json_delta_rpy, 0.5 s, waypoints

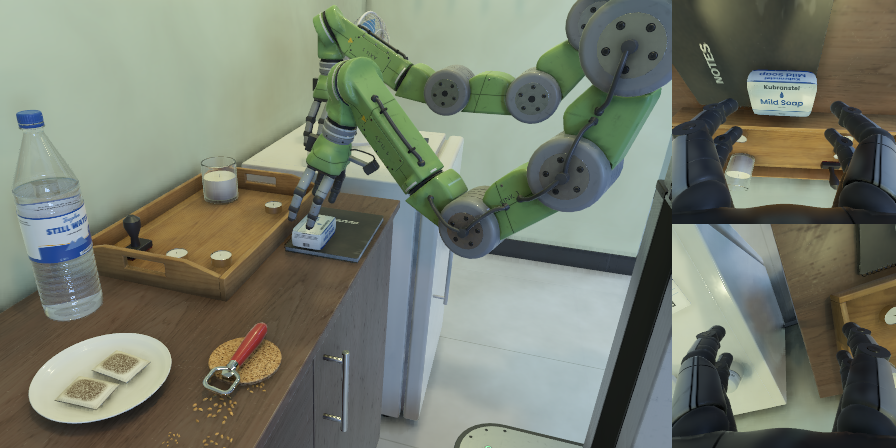R 627 -276 985, 0 0 -100, 29 96 0, 126, tips 18 -74 147, 18 74 147, -18 74 147, -18 -74 147. L 551 47 938, 31 -4 -95, 1 100 -3, 103, tips 18 60 147, 18 -60 147, -18 -60 146, -18 60 147. Camera 218 922 1334, 28 -86 -42, -95 -32 1

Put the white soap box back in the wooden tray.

{"right": {"position": {"x": 0.3, "y": 0.1, "z": -0.2}}, "left": {"position": {"x": -1.8, "y": -2.2, "z": -50.1}, "rotation": {"roll": 1.5, "pitch": -1.4, "yaw": 0.0}, "thumb": {"thumb_x": 0.0, "thumb_y": -2.0, "thumb_z": 0.0}, "index": {"index_x": 0.0, "index_y": 1.3, "index_z": 0.0}, "middle": {"middle_x": 0.0, "middle_y": 1.3, "middle_z": 0.0}, "ring": {"ring_x": 0.0, "ring_y": -0.8, "ring_z": 0.0}}}
